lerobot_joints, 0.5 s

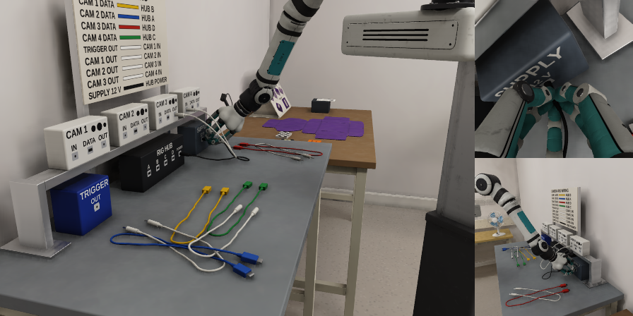R joints -10 84 65 109 27 44, 779 238 52, 51 52 -68, -49 -48 -73, 8, tips 0 -9 144, 10 -1 145, 7 11 146, -7 12 147, -10 -1 145. Torso joints 930. Base. Camera -516 816 401, 85 -45 -29, -47 -88 0
{"j1.pos": -10.2, "j2.pos": 83.7, "j3.pos": 64.6, "j4.pos": 109.1, "j5.pos": 26.6, "j6.pos": 43.8, "grip.pos": 5, "thumb_x.pos": 0.0, "thumb_y.pos": -9.2, "thumb_z.pos": 144.4, "index_x.pos": 9.5, "index_y.pos": -0.8, "index_z.pos": 145.0, "middle_x.pos": 7.5, "middle_y.pos": 11.1, "middle_z.pos": 146.2, "ring_x.pos": -6.9, "ring_y.pos": 11.8, "ring_z.pos": 147.1, "little_x.pos": -9.8, "little_y.pos": -0.7, "little_z.pos": 145.2, "t1.pos": 930.0, "forward.pos": 0.0, "left.pos": 0.0, "turn_left.pos": 0.0}

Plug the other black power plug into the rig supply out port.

{"j1.pos": -10.2, "j2.pos": 83.6, "j3.pos": 65.1, "j4.pos": 110.9, "j5.pos": 27.3, "j6.pos": 41.7, "grip.pos": 0, "thumb_x.pos": 0.0, "thumb_y.pos": 0.2, "thumb_z.pos": 139.3, "index_x.pos": -6.8, "index_y.pos": 2.6, "index_z.pos": 134.4, "middle_x.pos": -3.8, "middle_y.pos": -4.9, "middle_z.pos": 134.5, "ring_x.pos": 5.3, "ring_y.pos": -6.2, "ring_z.pos": 134.1, "little_x.pos": 6.2, "little_y.pos": 1.4, "little_z.pos": 135.1, "t1.pos": 930.0, "forward.pos": 0.4, "left.pos": 0.3, "turn_left.pos": 0.1}
